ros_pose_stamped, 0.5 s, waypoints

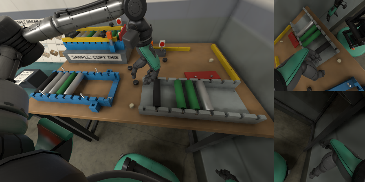R 224 -289 603, 0 0 -100, 100 0 0, 96, tips 15 -12 123, 21 106 124, 4 106 125, -13 107 122, -28 104 102. L 406 152 968, -12 44 -89, -24 85 46, 34, tips 15 -22 124, 21 -71 125, 4 -71 125, -12 -72 121, -28 -74 109. Base. Head 24 42. Camera 152 34 1240, 55 30 -78, 40 -91 -7
right_pose: {position: {x: 0.2244, y: -0.2890, z: 0.6028}, orientation: {x: -0.707, y: -0.707, z: 0.000, w: 0.000}}
right_gripper: {position: 0.0960}
right_thumb: {thumb_x: 0.0150, thumb_y: -0.0120, thumb_z: 0.1231}
right_index: {index_x: 0.0211, index_y: 0.1057, index_z: 0.1242}
right_middle: {middle_x: 0.0040, middle_y: 0.1062, middle_z: 0.1253}
right_ring: {ring_x: -0.0125, ring_y: 0.1067, ring_z: 0.1216}
right_little: {little_x: -0.0281, little_y: 0.1044, little_z: 0.1022}
left_pose: {position: {x: 0.4059, y: 0.1523, z: 0.9681}, orientation: {x: 0.134, y: -0.963, z: -0.234, w: 0.030}}
left_gripper: {position: 0.0344}
left_thumb: {thumb_x: 0.0146, thumb_y: -0.0220, thumb_z: 0.1245}
left_index: {index_x: 0.0209, index_y: -0.0714, index_z: 0.1255}
left_middle: {middle_x: 0.0036, middle_y: -0.0714, middle_z: 0.1251}
left_ring: {ring_x: -0.0125, ring_y: -0.0721, ring_z: 0.1212}
left_little: {little_x: -0.0278, little_y: -0.0743, little_z: 0.1088}
base: {forward: 0.0000, left: 0.0000, turn_left: 0.000}
head: {pan: 0.419, tilt: 0.731}

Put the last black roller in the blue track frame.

right_pose: {position: {x: 0.2245, y: -0.2890, z: 0.6027}, orientation: {x: -0.707, y: -0.707, z: 0.000, w: 0.000}}
right_thumb: {thumb_x: 0.0149, thumb_y: -0.0119, thumb_z: 0.1231}
right_index: {index_x: 0.0211, index_y: 0.1056, index_z: 0.1243}
right_middle: {middle_x: 0.0039, middle_y: 0.1062, middle_z: 0.1253}
right_ring: {ring_x: -0.0126, ring_y: 0.1067, ring_z: 0.1216}
left_pose: {position: {x: 0.4232, y: 0.0772, z: 0.9409}, orientation: {x: 0.138, y: -0.966, z: -0.216, w: 0.032}}
left_gripper: {position: 0.0347}
left_thumb: {thumb_x: 0.0147, thumb_y: -0.0225, thumb_z: 0.1245}
left_index: {index_x: 0.0210, index_y: -0.0706, index_z: 0.1255}
left_ring: {ring_x: -0.0125, ring_y: -0.0720, ring_z: 0.1212}
head: {pan: 0.417, tilt: 0.731}
